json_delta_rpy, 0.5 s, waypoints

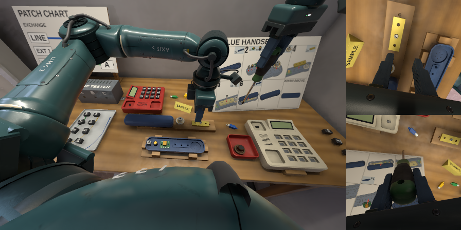R 518 -108 251, 1 1 -100, -68 74 0, 32. L 389 41 98, 1 -1 -100, -96 -26 -1, 32. Base. Head 21 48. Camera 103 28 396, 63 24 -74, 35 -94 0

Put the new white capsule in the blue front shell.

{"right": {"position": {"x": -0.2, "y": -0.1, "z": 0.4}, "grip": 0.00}, "left": {"position": {"x": 11.2, "y": 64.7, "z": -9.3}, "rotation": {"roll": 0.5, "pitch": 0.0, "yaw": 0.0}}, "base": {"forward": -0.1, "left": 0.0, "turn_left": 0.0}}
